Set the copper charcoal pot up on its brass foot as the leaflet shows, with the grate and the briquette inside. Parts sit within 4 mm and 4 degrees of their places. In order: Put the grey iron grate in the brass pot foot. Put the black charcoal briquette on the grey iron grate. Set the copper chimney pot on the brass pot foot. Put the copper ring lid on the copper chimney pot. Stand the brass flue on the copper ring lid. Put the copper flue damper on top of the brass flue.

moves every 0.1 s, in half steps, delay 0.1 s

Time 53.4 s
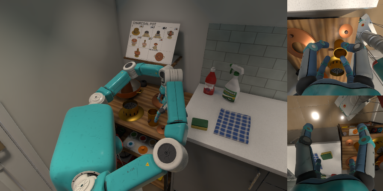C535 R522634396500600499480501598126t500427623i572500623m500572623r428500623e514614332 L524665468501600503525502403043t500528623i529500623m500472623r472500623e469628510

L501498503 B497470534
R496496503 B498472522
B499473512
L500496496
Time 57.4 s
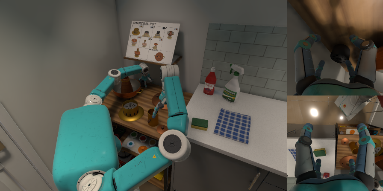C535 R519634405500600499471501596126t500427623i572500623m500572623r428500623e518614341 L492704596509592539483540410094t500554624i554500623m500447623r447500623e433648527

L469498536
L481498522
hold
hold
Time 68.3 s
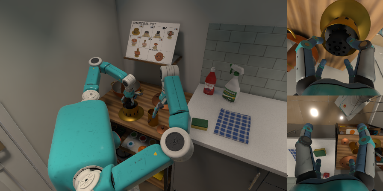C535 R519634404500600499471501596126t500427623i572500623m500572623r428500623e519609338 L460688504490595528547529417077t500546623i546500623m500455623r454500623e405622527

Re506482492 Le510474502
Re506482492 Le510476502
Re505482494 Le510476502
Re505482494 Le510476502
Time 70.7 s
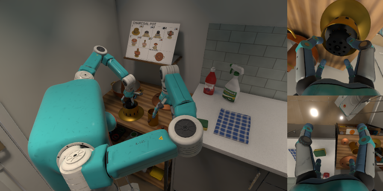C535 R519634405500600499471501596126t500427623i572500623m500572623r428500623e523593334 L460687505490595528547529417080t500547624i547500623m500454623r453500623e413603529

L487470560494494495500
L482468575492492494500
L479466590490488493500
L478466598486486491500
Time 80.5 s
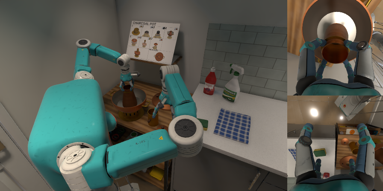C535 R519634405500600499471501596126t500427623i572500623m500572623r428500623e523593334 L460659504501600504568503427061t500537623i537500623m500462623r462500623e392589525

L496484498t500503500i503500500m500497500r497500500
L496478500t500512500i512500500m500489500r489500500
L496472500t500514500i515500500m500487500r487500500
L498468499t500510500i511500500m500490500r490500500
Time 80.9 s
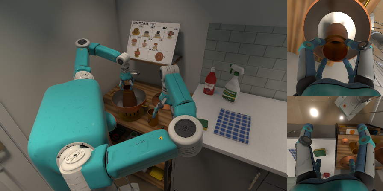C535 R519634404500600499471501596126t500427623i572500623m500572623r428500623e523593334 L460657504501600504568503427072t500542623i542500623m500457623r458500623e391588525

L498478499
L498490499i501500500
hold
hold
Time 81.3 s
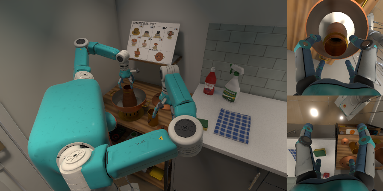C535 R519634405500600499471501596126t500427623i572500623m500572623r428500623e523593334 L459653504501600504568503427091t500552623i553500623m500448623r448500623e390587524

hold
hold
hold
L499498502
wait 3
L515490516501504498500t500491500i492500500m500508500r509500500
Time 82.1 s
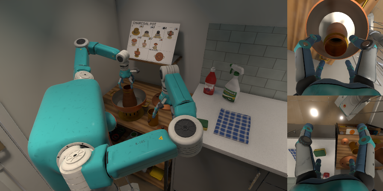C535 R519634405500600499471501596126t500427623i572500623m500572623r428500623e523593334 L459653504501600504568503427091t500552623i553500623m500448623r448500623e390587524

L534484532501510498500t500487500i488500500m500512500r512500500
L550490544501518498500i488500500m500512500r512500500
L558504550501522498500t500493500i488500500m500512500r512500500
L556516549502526496500t500489500i488500500m500512500r512500500
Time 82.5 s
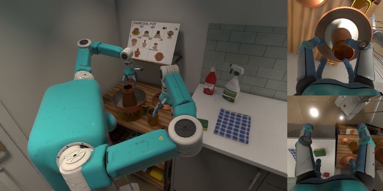C535 R519634404500600499471501596126t500427623i572500623m500572623r428500623e523593334 L468652511502600504561502421068t500540623i542500623m500459623r459500623e395589526

L554524546503528495500t500489500i488500500m500512500r512500500
L551534542503532495500t500488500i488500500m500512500r511500500
L550544539503534495500t500495499i492500498m500508498r508500498
L551548538503534495500t500484494i476500490m500524490r524500490
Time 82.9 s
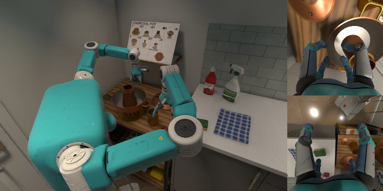C535 R519634404500600499471501596126t500427623i572500623m500572623r428500623e523593334 L480659521506600504542501409042t500527623i528500623m500472623r472500623e404595528

L547550536504536495500t500496499i494500498m500506498r506500498e540526504
L544550532505536494500t500486495i481500492m500518492r518500492
L543550530505534494500t500506503i510500505m500490505r490500505
L540550528504532495500
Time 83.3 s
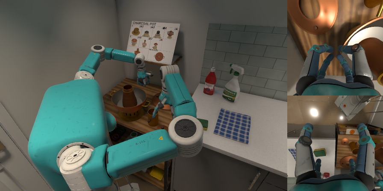C535 R519634404500600499471501596126t500427623i572500623m500572623r428500623e523593334 L490670529511599505517503401014t500516619i512500618m500488617r488500617e412601529

L540550528504532495500i513500505
L543556530505532494500
L546564529505532494500
L544572528504530495500
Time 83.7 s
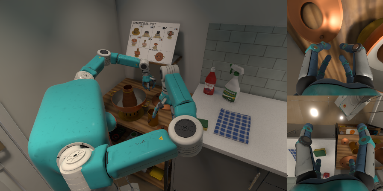C535 R519634404500600499471501596126t500427623i572500623m500572623r428500623e523593334 L500683535516599505493506400035t500525623i524500623m500476623r476500623e420609529

L540574528506528496500
L528564520506522496500
L516548512504514497500
L506522505
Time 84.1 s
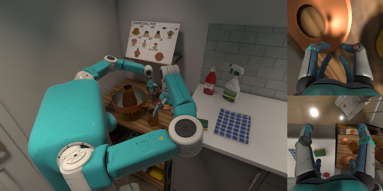C535 R519634405500600499471501596126t500427623i572500623m500572623r428500623e523593334 L508698540518598505475509404036t500525623i525500623m500475623r476500623e430620526

L500504500501502498500
L498496499
hold
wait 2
L500494500
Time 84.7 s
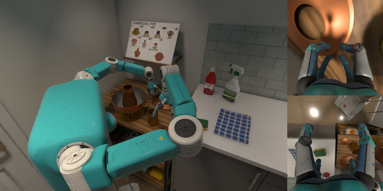C535 R519634405500600499471501596126t500427623i572500623m500572623r428500623e523593334 L508701541519598505473510404036t500525623i525500623m500475623r476500623e431623525

hold
hold
hold
L512510512
L524524525
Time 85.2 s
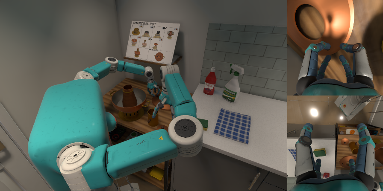C535 R519634405500600499471501596126t500427623i572500623m500572623r428500623e523593334 L508700541519598505473510404036t500525623i525500623m500475623r476500623e431623525

L527534526
L523536522
L513532515
L506524510
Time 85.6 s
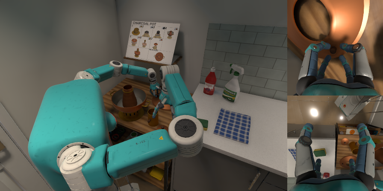C535 R519634405500600499471501596126t500427623i572500623m500572623r428500623e523593334 L514708546519598504473509404036t500525623i525500623m500475623r476500623e440629521

L502512505
hold
hold
hold
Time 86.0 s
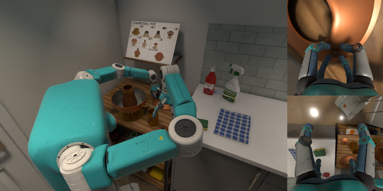C535 R519634405500600499471501596126t500427623i572500623m500572623r428500623e523593334 L515711547519598505473510404036t500525623i525500623m500475623r476500623e442632518

Lt500496500i496500500m500504500r504500500
Lm500505500r505500500
Lt500496500i495500500m500505500r505500500
Lt500496500i495500500m500505500r505500500
Lt500496500i495500500m500505500r505500500
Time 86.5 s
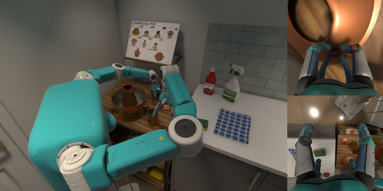C535 R519634405500600499471501596126t500427623i572500623m500572623r428500623e523593334 L515711547519598505473510404028t500521623i521500623m500479623r480500623e442632518

Lt500496500i495500500m500505500r505500500
Lt500496500i495500500m500505500r505500500
Lt500496500i495500500r500500499
Lt500496500i495500500m500500499r500500499
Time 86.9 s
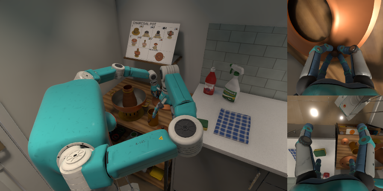C535 R519634405500600499471501596126t500427623i572500623m500572623r428500623e523593334 L515711547519598505473510404019t500516623i516500623m500484624r483500624e442632518

Lt500495500i499500500m500500499
Lt500488493i481500489m500521488r521500489
Lt500479485i468500475m500535475r535500476
Lt500477483i466500472m500537471r536500473
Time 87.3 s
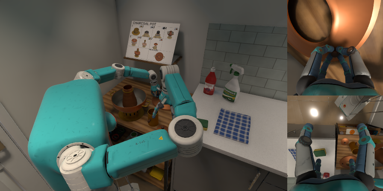C535 R519634405500600499471501596126t500427623i572500623m500572623r428500623e523593334 L515711547519598505473510404014t500512623i513500623m500485623r485500622e442632518

Lt500478484m500536472r534500474
hold
Lt500478483i466500471m500536471r535500473
Lt500477483i466500470m500537470r535500472
hold
L498486499496498494500t500477482i465499469m500538468r536499471
L496476498493496488500
L493468497489494481500i465499469m500538469r536499471
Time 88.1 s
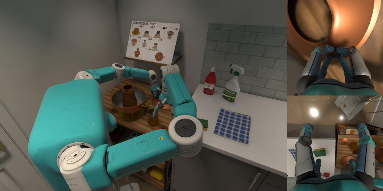C535 R519634405500600499471501596126t500427623i572500623m500572623r428500623e523593334 L515711547520598504474509404013t500512622i512500623m500486623r486500622e442632519

L491462496488492479500t500475481i463499466m500539466r537499469
L487450494489486477500t500473478i460499460m500541461r539499465
L485438489491478478500t500471475i458499454m500543456r540499462
L483430481494470484500r540499464
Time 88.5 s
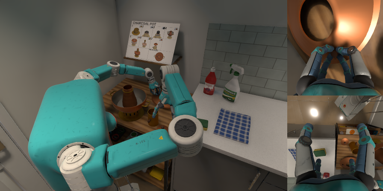C535 R519634405500600499471501596126t500427623i572500623m500572623r428500623e523593334 L514704546533594499481505402012t500512622i513500623m500486623r487500621e432628524

L482428474497464492500r540499464
L482426472497462496500i458499453r540499464
L485430471499462497500
L485434471499462497500
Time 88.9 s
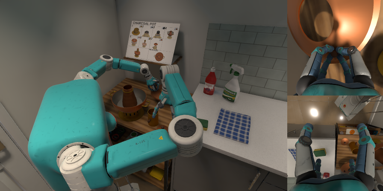C535 R519634405500600499471501596126t500427623i572500623m500572623r428500623e523593334 L511690542538592506507503400012t500511621i513500623m500486623r487500621e422618528

L484438468499462497500
L484440468499460497500i458499452r540499465
L484444468499460497500
L485446466499462497500
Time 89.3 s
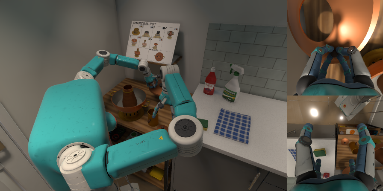C535 R519634405500600499471501596126t500427623i572500623m500572623r428500623e523593334 L508677535535592516535503406012t500511621i513500623m500486623r487500621e418610529

L486448464501462498500i458499452r540499465
L488448465502462496500i458499452r539499466e508478497
L489452464502462496500e511478496
L489454464501462498500i458499451r539499466
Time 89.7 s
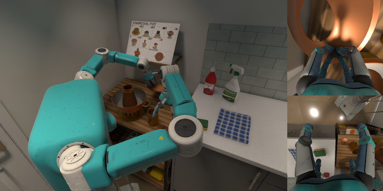C535 R519634405500600499471501596126t500427623i572500623m500572623r428500623e523593334 L505667528529592525560503420012t500511621i513500623m500486623r487500621e419606529

L491456463501462498500i458499451r539499466
L492456465501462498500i458499451r539499466
L494456466501460498500i458499451r539499467
L494460466501462498500i458499451r539499467
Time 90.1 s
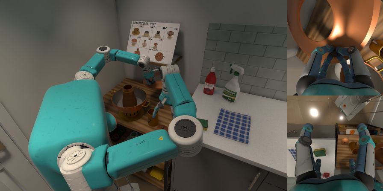C535 R519634405500600499471501596126t500427623i572500623m500572623r428500623e523594334 L503659521521592533580503440012t500512621i513500623m500486623r487500621e423603528

L496460467504462497500i458499450r539498467
L495462469503462499500i458499450r539498467
L495464469501462498500i458499450r539498467
L493464472503462499500i458499450r539498468
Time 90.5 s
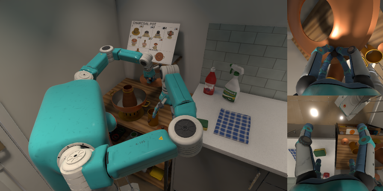C535 R519634405500600499471501596126t500427623i572500623m500572623r428500623e523594334 L502652515511592537594503465012t500511621i513500623m500486623r487500621e430602526

L492464474503462499500i458499450r539498468
L494466475503462499500i458499449r539498468e528480487
L493468477503462499500i458499449r539498468e526460483
L493470477503462499500i458499449m501543456r539498468e525454481
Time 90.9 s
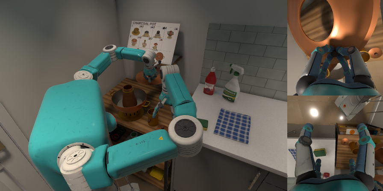C535 R519634405500600499471501596126t500427623i572500623m500572623r428500623e523593334 L501645509500592538600503493012t500512621i513500623m500486623r487500621e437599523

L493470477503462499500i458499449m501543456r539498468e520456481
L492470479504462500500i458499449m501543456r539498469e518456480
L490472480504462500500i458499449m501543456r539498469e516460481
L487476481504462500500i458499449m501543456r539498469e510462483
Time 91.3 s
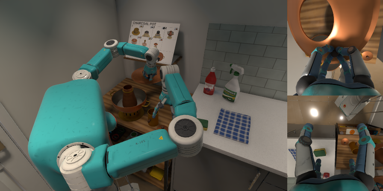C535 R519634405500600499471501596126t500427623i572500623m500572623r428500623e523593334 L500640505489592537598503521012t500512621i513500623m500486623r487500621e441590519

L486480482503462499500i458499449m501543456r539498469e509462482
L485482484503462499500i458499449m501543456r539498469e504460482
L484484483502462501500i458499448m501543456r539498469e505470485
L479486483502462501500i458499448m501543456r538498469e502484492
